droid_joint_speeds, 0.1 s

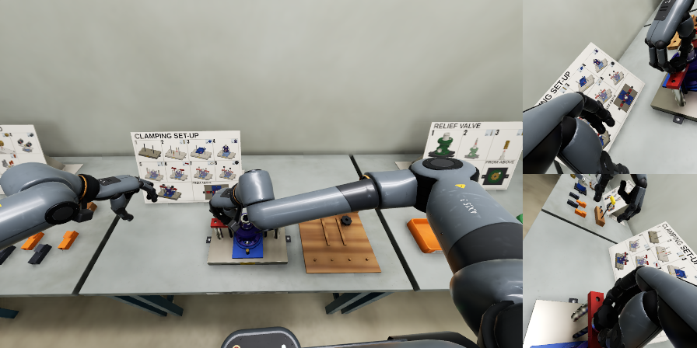R joints 66 44 -87 120 39 -50 50, 448 83 156, -1 -1 -100, 56 83 -1, 27, tips 12 25 123, 26 69 124, 6 68 124, -14 43 56. L joints -26 93 11 132 80 -40 7, 459 320 223, 0 0 -100, -85 53 0, 57, tips 17 -10 124, 27 -84 125, 6 -84 125, -13 -40 67. Torso joints 791. Base. Head -4 47. Camera 129 -5 688, 68 -4 -73, -6 -100 0

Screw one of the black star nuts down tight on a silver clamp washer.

[-0.04, -0.03, 0.02, 0.04, -0.14, -0.19, 0.23, 0.88, 0.000, 0.000, 0.000, 0.000, 0.000, 0.000, 0.000, 0.000, 0.000, 0.000, 0.000, 0.000, -0.03, -0.02, 0.03, 0.02, -0.02, -0.01, 0.01, 0.40, 0.000, 0.000, 0.000, 0.000, 0.000, 0.000, 0.000, 0.000, 0.000, 0.000, 0.000, 0.000, 0.000, 0.000, 0.000, 0.00, 0.00, 0.00]
